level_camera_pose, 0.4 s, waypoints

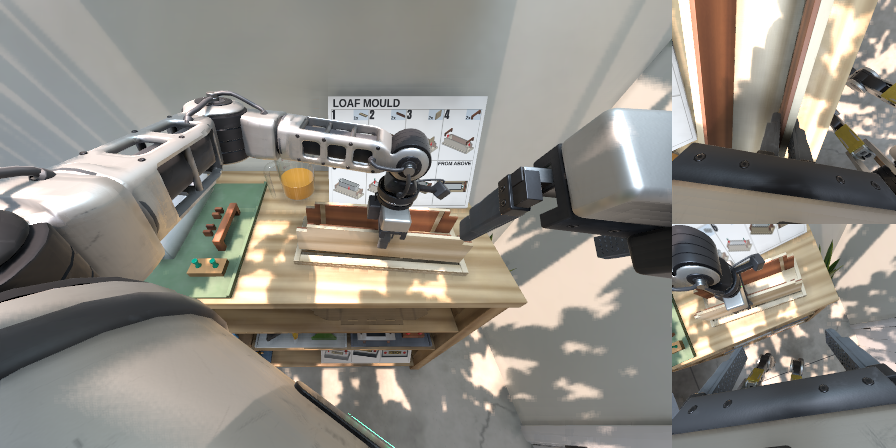R 187 160 129, 7 91 40, 99 0 -17, 110. L 102 391 305, -3 100 1, -8 0 -100, 12. Base. Head 30 48. Camera 478, 0 74 67, 100 0 0
R547540282507591540599500483110 L526598326497600501492500400012 B500500500 E500500

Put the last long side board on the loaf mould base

L525600326496600501492500400000
